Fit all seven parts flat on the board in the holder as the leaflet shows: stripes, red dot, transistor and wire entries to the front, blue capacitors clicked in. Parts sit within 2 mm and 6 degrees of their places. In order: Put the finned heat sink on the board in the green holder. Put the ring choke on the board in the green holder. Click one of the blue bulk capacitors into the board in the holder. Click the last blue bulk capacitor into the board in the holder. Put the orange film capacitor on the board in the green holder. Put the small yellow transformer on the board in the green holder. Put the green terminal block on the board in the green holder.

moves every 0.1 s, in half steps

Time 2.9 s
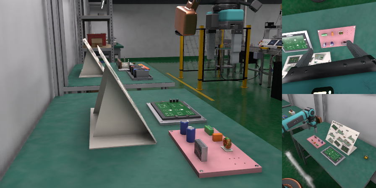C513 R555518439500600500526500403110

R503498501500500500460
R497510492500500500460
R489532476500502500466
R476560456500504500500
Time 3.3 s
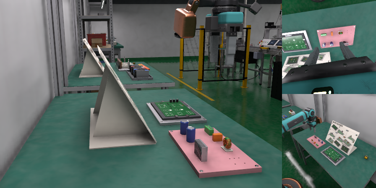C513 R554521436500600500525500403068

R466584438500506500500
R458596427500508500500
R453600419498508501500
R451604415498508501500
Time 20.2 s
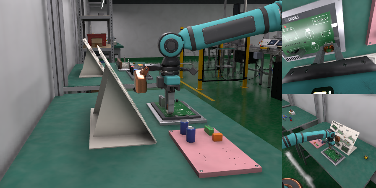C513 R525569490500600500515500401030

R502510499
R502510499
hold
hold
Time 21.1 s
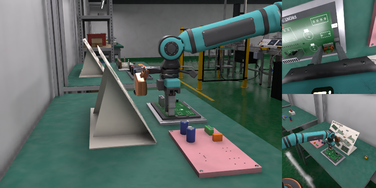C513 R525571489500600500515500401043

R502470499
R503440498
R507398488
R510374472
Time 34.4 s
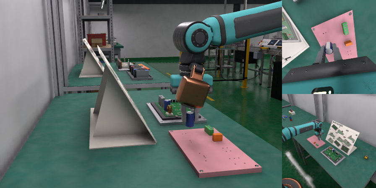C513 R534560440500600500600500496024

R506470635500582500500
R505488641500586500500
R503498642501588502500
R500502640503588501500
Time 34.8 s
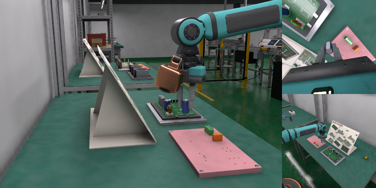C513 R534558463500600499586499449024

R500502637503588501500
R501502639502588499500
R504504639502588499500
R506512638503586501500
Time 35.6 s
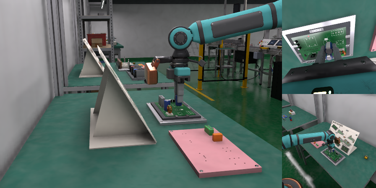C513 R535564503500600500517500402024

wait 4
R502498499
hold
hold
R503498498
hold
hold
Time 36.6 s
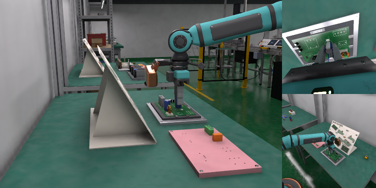C513 R535566504500600500515500401024

R502500499
R503502501
R503506501
R504508502
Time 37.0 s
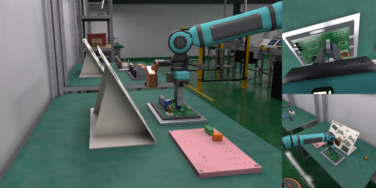C513 R535567504500600500515500401024

R503510501
R503512501
R504508499
hold
R503500501
R503496501
hold
R503494501500500500500
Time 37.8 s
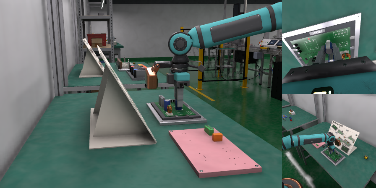C513 R535568504500600500515500401024

hold
hold
R503496501500500500520
hold
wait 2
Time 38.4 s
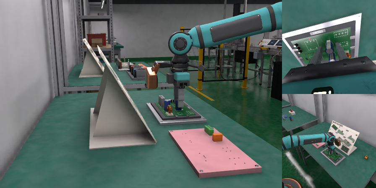C513 R535568504500600500515500401044

R502492499
R503474498
R504448495500502500500
R509416477500514500500
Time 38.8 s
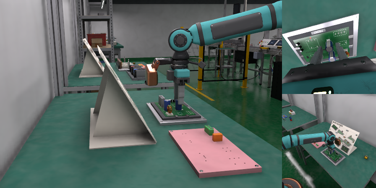C513 R535563504500600500514500401044

R513400455500528500500
R522422421500550500500
R529458392500566500500
R534494374500578500500
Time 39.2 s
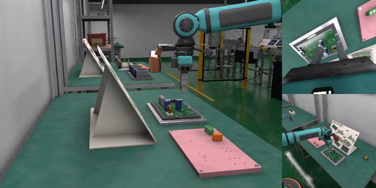C513 R539552491500600500486500401044

R536508367500582500500
R536516367500582500500
R535518369500582500500
R535518366498582501500
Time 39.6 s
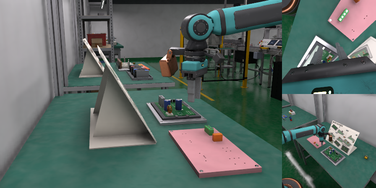C513 R544555469500600501442500419044

R535516366498584501500
R535514366498584501500
R536516367499582498500
R536528370499580498500
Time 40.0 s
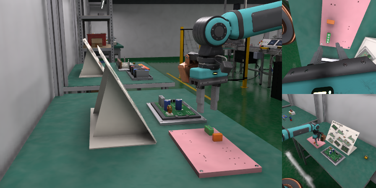C513 R550558447500600500411500455044

R534540381499572498500
R525552411498554501500
R512552446498532501500
R504538478
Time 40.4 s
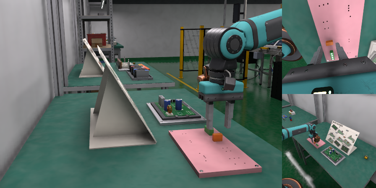C513 R553565433499600501402499482044

hold
R502504499
hold
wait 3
R501496504
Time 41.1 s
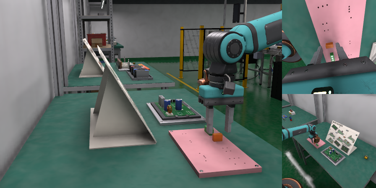C513 R553568432500600500401500484044

hold
hold
hold
hold
R501510502500502500500
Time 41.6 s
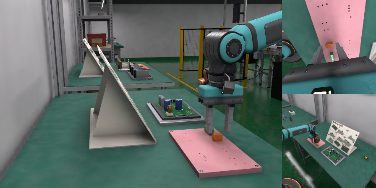C513 R553567432500600500401500484044

R501522502
R499530503
R500526500500502500500
R500516500
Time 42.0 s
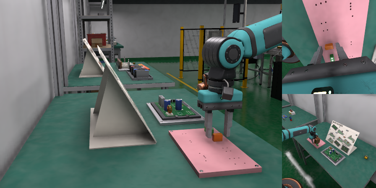C513 R553572432500600500401500485044

hold
hold
hold
R503498501500500500460
R503498501500500500460
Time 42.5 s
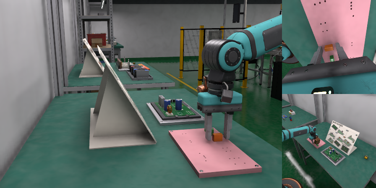C513 R553573432500600500401500485044

R503498501500500500460
R501498502500500500474
R501494502
R501472504500498500500
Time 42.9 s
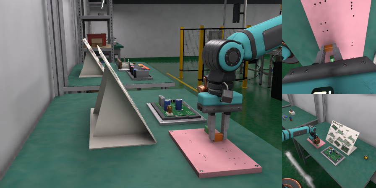C513 R553573432500600500401500485025

R496448512500492500500
R487430542500470500500
R477430573500446500500
R470448599500428500500
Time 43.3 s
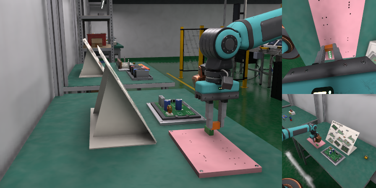C513 R551564437500600500404500472025

R468468610500418500500
R470486614500416500500
R469494615500414500500
R466498614501414502500
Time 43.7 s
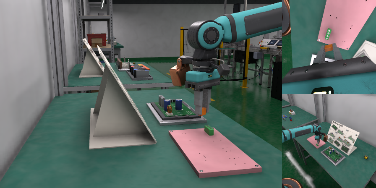C513 R546560456501600499428500431025

R466500614501412502500
R466502614501412502500
R469504615501414502500
R469512615501414502500
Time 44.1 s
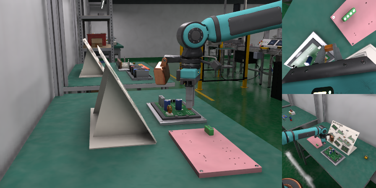C513 R540560475500600499471500404025

R471520611501418502500
R477532588501434502500
R486538558500456500500
R494530528500476500500
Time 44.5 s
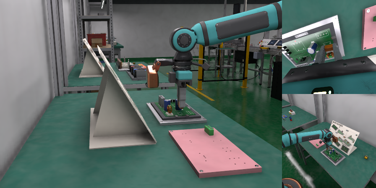C513 R535565490500600499511499401025

hold
hold
hold
R502498499
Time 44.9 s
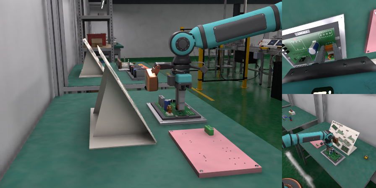C513 R535568492500600499515499401025

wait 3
R503498498
hold
hold
R504502495
R503506493
R503508493
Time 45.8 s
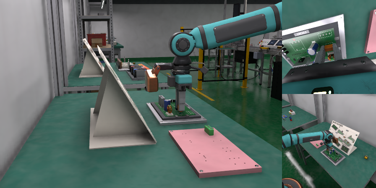C513 R535568491500600499515499401025

R502508496
R502508499
R502508499
hold
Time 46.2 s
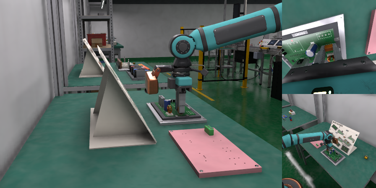C513 R535570491500600499515499401025

R502502499
hold
hold
R502500499500500500514
R502500499500500500513
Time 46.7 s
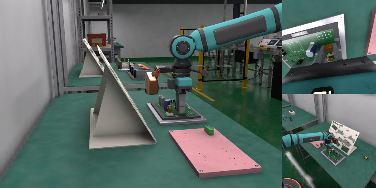C513 R535570491500600500515500401025

hold
R502498499
R502482499
R502456499
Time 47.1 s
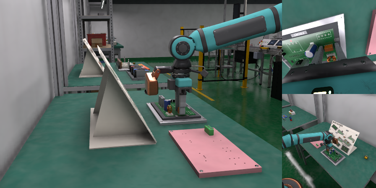C513 R535571491500600500515500401038

R494422509499500506500
R483390526498498516500
R463390556497496521500
R442414589498494526500
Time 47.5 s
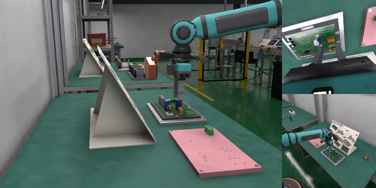C513 R532556494494600499516500401038

R423452619497494524500
R414484634496494522500
R410500639496494519500
R406506637496496519500
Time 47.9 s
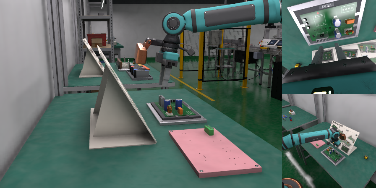C513 R519550515482598496520499402038

R401510633498496516500
R394512629497496514500
R386512624501494512500
R378510620499494510500
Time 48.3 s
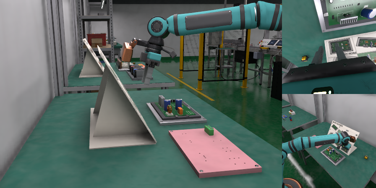C513 R501552537474596493522499403038

R376510614500494507500
R375510608499494506500
R375512605501494504500
R375510601501494504500
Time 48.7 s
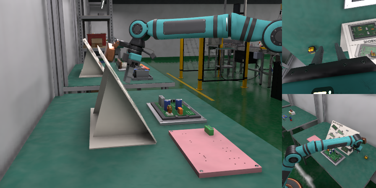C513 R480554555471595492526499403038

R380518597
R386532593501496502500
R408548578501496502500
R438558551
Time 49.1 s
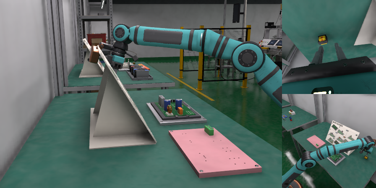C513 R461558571471595491528500404038

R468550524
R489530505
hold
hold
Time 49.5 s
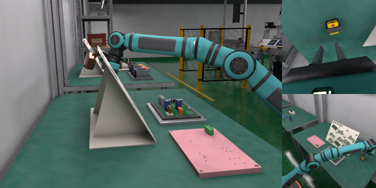C513 R457565574470595491529500404038

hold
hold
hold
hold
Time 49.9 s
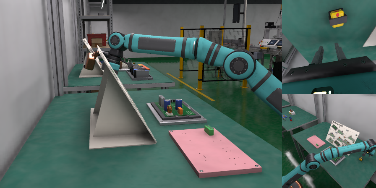C513 R457566574470595491529500404038

R527492494504500488520
R555488489508500476500
R586484481512502461500
R599484479513504455500
